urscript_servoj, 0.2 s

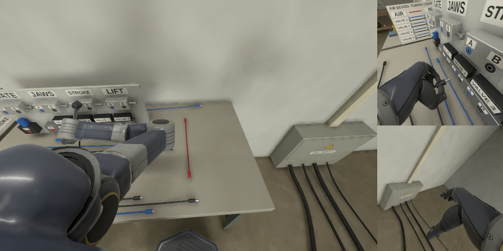R joints 76 79 -56 103 41 -87 43, 511 -478 1225, 28 -20 -94, 77 -53 34, 96, tips 15 -12 123, 21 106 124, 4 106 125, -13 107 122, -28 104 102. L joints 12 61 94 95 -33 -50 6, 293 676 963, 48 21 -86, 41 -91 1, 1, tips 19 -34 106, 19 -57 107, 6 -45 62, -10 -43 56, -22 -42 51. Torso joints 654. Base. Head 25 48. Camera 105 33 1514, 61 28 -74, 42 -91 0
servoj([1.3228, 1.3781, -0.9707, 1.7912, 0.7096, -1.5121, 0.7457]) # right
rq_move(0) # right
set_thumb([0.015, -0.012, 0.123]) # right
set_index([0.021, 0.106, 0.124]) # right
set_middle([0.004, 0.106, 0.125]) # right
set_ring([-0.013, 0.107, 0.122]) # right
set_little([-0.028, 0.104, 0.102]) # right
servoj([0.2127, 1.0624, 1.6418, 1.6625, -0.5763, -0.8704, 0.1059]) # left
rq_move(251) # left
set_thumb([0.019, -0.034, 0.106]) # left
set_index([0.019, -0.057, 0.107]) # left
set_middle([0.006, -0.045, 0.062]) # left
set_ring([-0.010, -0.043, 0.056]) # left
set_little([-0.022, -0.042, 0.051]) # left
set_torso([0.654])
set_base([0.000, 0.000, 0.0000])
set_head([0.4366, 0.8370])

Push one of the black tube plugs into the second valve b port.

servoj([1.3224, 1.3794, -0.9700, 1.7906, 0.7102, -1.5126, 0.7457]) # right
servoj([0.2248, 1.0306, 1.6989, 1.5388, -0.6326, -0.7127, 0.1984]) # left
rq_move(255) # left
set_thumb([0.021, -0.055, 0.093]) # left
set_index([0.023, -0.037, 0.093]) # left
set_base([0.000, 0.000, -0.0001])
